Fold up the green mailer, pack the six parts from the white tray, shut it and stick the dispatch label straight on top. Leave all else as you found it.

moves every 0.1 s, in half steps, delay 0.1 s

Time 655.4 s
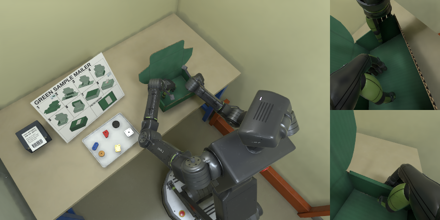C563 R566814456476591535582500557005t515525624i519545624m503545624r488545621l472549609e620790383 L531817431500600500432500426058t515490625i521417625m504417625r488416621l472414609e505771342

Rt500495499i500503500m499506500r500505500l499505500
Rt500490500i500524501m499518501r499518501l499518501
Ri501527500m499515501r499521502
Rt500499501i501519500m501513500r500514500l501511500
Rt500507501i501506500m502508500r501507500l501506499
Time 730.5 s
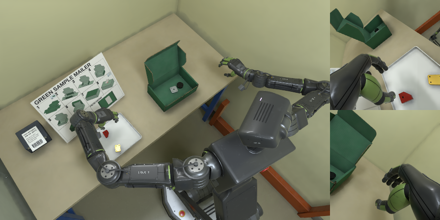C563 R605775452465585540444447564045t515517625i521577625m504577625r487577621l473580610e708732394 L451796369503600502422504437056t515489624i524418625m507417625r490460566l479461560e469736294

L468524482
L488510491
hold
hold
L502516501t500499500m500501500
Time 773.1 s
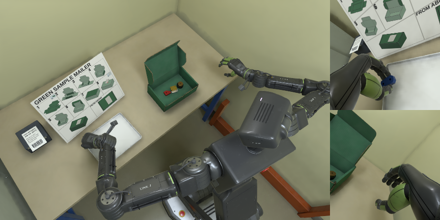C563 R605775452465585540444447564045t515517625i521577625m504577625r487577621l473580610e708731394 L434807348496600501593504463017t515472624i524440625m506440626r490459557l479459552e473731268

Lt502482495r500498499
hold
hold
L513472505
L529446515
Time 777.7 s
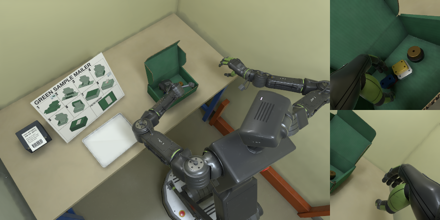C563 R605775452465585540444447564045t515517625i521577625m504577625r487577621l473580610e708731394 L530816434499600502538502408057t515489624i524419625m506416625r490458560l478460554e497756347

L499492497t500499500m500505501r500500502l500500502
L499470497r500500502
L501444498r500500502l500500502
L501420496r500500502l500500502
L505408487e485458507
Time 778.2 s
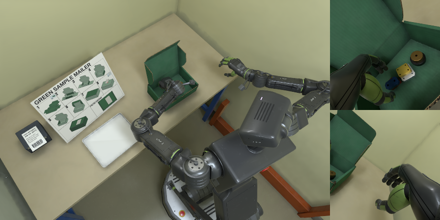C563 R605775452465585540444447564045t515517625i521577625m504577625r487577621l473580610e708731394 L530808434499600502538502408056t515489624i524418625m506418625r490459564l478461558e496754347

L514422461e478462496
L519446430r500501501
L500468417
L471482415
L443492422
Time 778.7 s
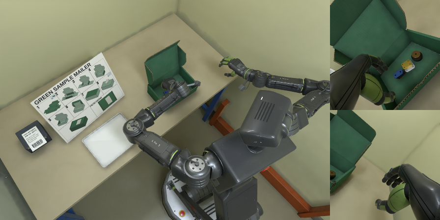C563 R606775452465585540444447564045t515517625i521577625m504577625r487577621l473580610e708731394 L532792419499600503538503408056t515489624i524418625m506418625r490460566l478461559e488747342

L425496430e446486421
L418496434e449480413
L419496436e456482410
L421496437e465482409
L426494441e472478413
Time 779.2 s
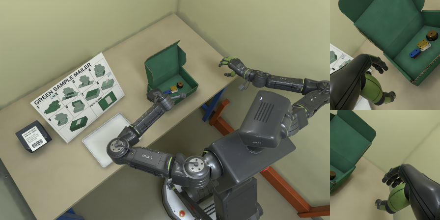C563 R605775452465585540444447564045t515517625i521577625m504577625r487577621l473580610e708731394 L512791401499600502538502408056t515489624i524418625m506418625r490460566l478461559e474743319

L441494453
L457496465
L477498481
hold
hold
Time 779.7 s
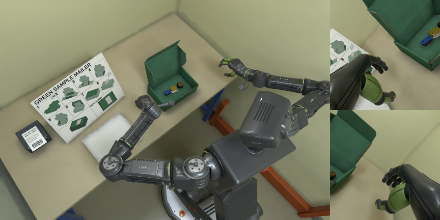C563 R605775452465585540444447564045t515517625i521577625m504577625r487577621l473580610e708731394 L500790391499600502538502408056t515489624i524418625m506418625r490460566l478461559e470739301

hold
hold
Lt500502501i500496501m500499500r500500501
Lt500509501i499491501m500493501r500501514l501502505
Lt500517500i498483500m499484501r498489539l501500526
Lt500519498i497484499m498480500r497456552l497476546
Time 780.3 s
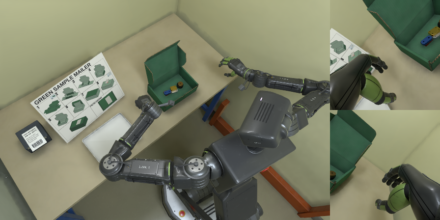C563 R605775452465585540444447564045t515517625i521577625m504577625r487577621l473580610e708731394 L500790391499600502538502408063t515492625i524413626m506416626r490461570l479461561e470739302

Lt500514498m498484499r496440539l492440538
Li499494498r500451515l490439515
Lr501473500l496464497
Lr501488498l500487494
R496496499t500494500i500506500m500506500r500506500l499506500 L500500500l501493496
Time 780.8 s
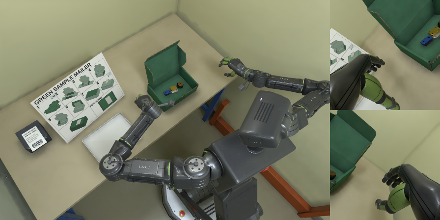C563 R605775452465585540444447564045t515517625i521577625m504577625r487577621l473580610e708731394 L500790391499600502538502408096t515512623i521395624m504394626r488397622l471401605e470739302

R477488498500502500500t500492500i500509500m500508500r500509500l500507500 L497508514502508490500i500499500
R453476500498502499500 L492518529503516480500r500499500
R429466502496502499500l500503499 L486524538503518474500
R414460503497502497500 L487524540506520472500
R408456501497502497500 L489524543506522472500
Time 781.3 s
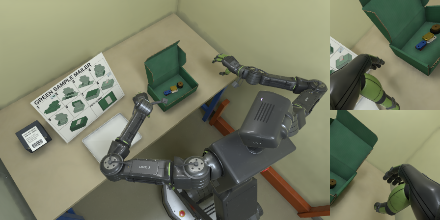C563 R593769452466586538445449566061t515509625i521585625m504585625r487586621l473587609e701739400 L499795398515599502528498404096t515512623i521394624m504394626r488393622l471396602e470740302

R408454501499504497500 L489524543506520472500
R410454501499504497500e396524562 L488524545508520473500
R410456501496502499500e393510555 L485524548507518475500
R408456501496502499500e391504548 L479526556504514482500
R408456501496502499500e388496540 L478524566503508491500
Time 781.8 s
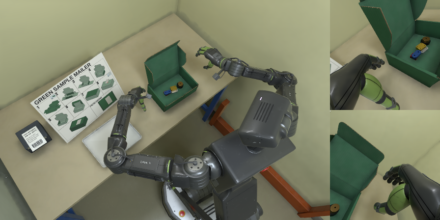C563 R568758452469588536445453569061t515509625i521585625m504585625r487586621l473588609e674749417 L495802412539592502509499400096t515512623i521394624m504394626r488393622l471396602e473745310

R410456501496502499500e386486533 L485522565
R412456502498504499500e391480524 L495516556
R410456501498504499500 L515510542502500501500
R410454501498502499500 L533504527
R410454501497502497500 L536502507
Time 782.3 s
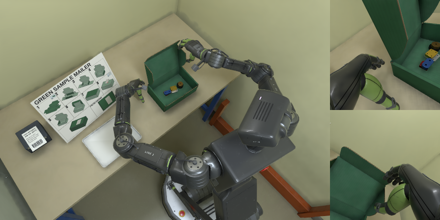C563 R542746453472590533446457572061t515509625i521585625m504585625r487586621l473588609e643744424 L494807427542591502506500400096t515512623i521394624m504394626r488393622l471396602e480751327

R410456501 L529498491
R410456501498502499500 L515498488
R409458503496502499500 L507498494
R411466506496502499500e406452472
R411476510496502499500e407450464
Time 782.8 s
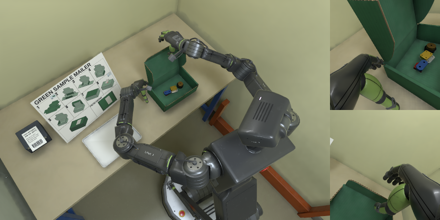C563 R519736453476592530446461574061t515509625i521585625m504585625r487586621l473588609e615734421 L499808426542591503506500400096t515512623i521394624m504394626r488393622l471396602e480751326

R414488513496502499500e415446458
R418498515496500499500e422440452 Le503504503
R440518519498500499500e441456457 Le500496506
R465536521e460478470
R483546524e475494482
